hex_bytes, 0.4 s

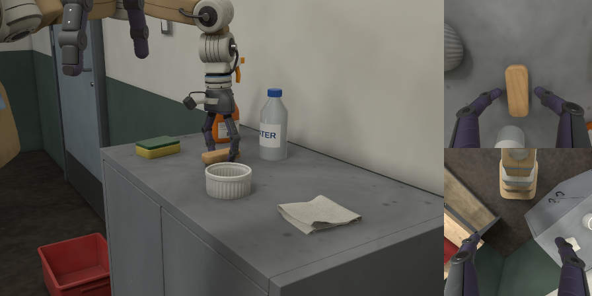R -108 41 473, 0 100 0, 23 0 97, 126, tips 0 -74 146, 0 74 147. L -3 318 1033, 3 100 -3, -57 4 82, 56, tips 0 36 146, 0 -36 146. Camera 349, 0 28 96, 100 0 0

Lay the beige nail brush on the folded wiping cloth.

800800800800800800000800800800800800800801800807800800800A2B8007B77FB80084A802
